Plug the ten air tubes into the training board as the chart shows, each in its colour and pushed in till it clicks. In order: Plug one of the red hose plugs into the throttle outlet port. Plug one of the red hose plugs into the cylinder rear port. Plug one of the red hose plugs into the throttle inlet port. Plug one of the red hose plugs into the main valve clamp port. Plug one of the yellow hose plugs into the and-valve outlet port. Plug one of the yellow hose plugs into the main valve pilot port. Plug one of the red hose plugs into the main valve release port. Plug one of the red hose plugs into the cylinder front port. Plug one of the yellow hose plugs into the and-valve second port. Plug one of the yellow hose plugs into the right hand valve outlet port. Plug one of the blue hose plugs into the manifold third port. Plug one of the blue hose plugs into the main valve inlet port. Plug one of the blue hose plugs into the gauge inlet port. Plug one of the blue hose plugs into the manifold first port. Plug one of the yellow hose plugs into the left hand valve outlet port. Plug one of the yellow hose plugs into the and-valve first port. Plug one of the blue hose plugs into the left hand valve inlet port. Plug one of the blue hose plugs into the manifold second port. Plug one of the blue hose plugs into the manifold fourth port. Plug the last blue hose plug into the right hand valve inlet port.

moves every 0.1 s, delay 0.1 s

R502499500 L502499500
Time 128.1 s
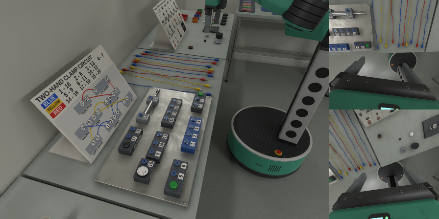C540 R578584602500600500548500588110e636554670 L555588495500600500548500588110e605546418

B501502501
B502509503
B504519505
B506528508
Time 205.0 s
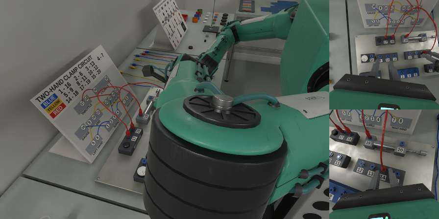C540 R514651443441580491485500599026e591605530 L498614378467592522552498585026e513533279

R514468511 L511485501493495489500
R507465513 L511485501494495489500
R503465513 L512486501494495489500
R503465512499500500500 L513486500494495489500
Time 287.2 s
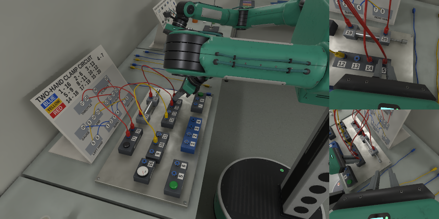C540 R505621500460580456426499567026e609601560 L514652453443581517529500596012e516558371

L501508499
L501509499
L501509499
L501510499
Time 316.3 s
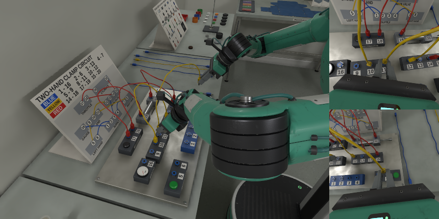C540 R541632454442581512520500598012e623621518 L497649399450581531553500585012e533556303

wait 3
L501500500
L501501500
L501501500
L501502500
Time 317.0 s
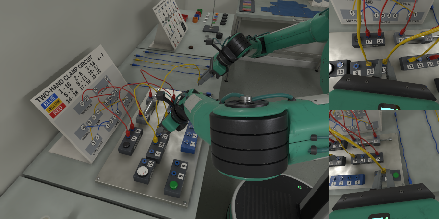C540 R541631454442581512520500598012e623621518 L497649399450581531553500585012e533556303

L501503500
L501504500
L501505500
L501505500
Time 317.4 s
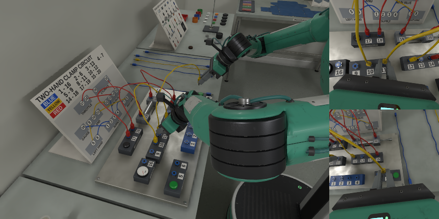C540 R541631454442581512520500598012e623621518 L497651399450581531553500585012e533557303

L501506500
L500508501
L500507501
L500507501
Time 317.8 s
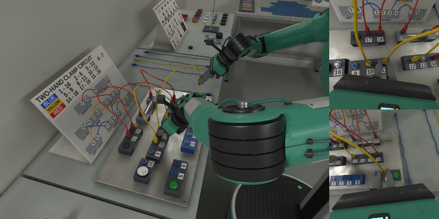C540 R541631454442581512520500598012e623621518 L497652399450581531553500585012e533559303

L500509501
L500510501
L500509501
L500509501
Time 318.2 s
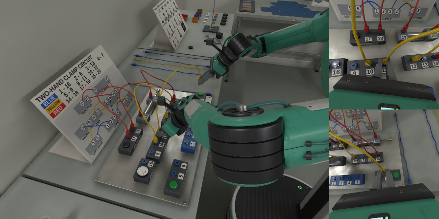C540 R541631454442581512520500598012e623621518 L497654399450581531553500585012e533560303

R500500500
hold
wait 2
L500506502
L500503502e499498505
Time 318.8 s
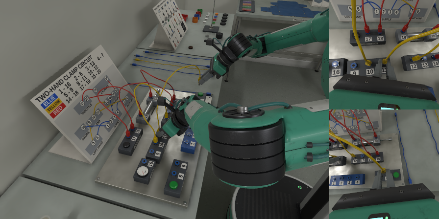C540 R541631454442581512520500598012e623621518 L497654399449580531553500585012e533560303

Re499500500 L500500502e499496505
L500498502e499497504
L500497502
hold
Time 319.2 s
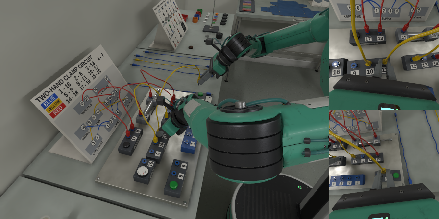C540 R541631454442581512520500598012e623621518 L497654399451581530553500585012e533559304

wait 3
L500496502
hold
hold
L500497502501500501515
L500498502501500501514
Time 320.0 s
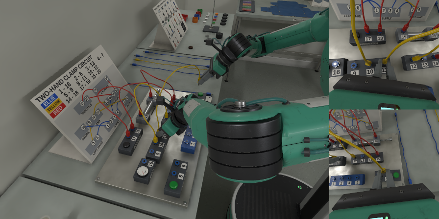C540 R541631454442581512520500598012e623621518 L497653399451581530553500585018e533559304

hold
L502499499
L507494495
R501500500 L514487491
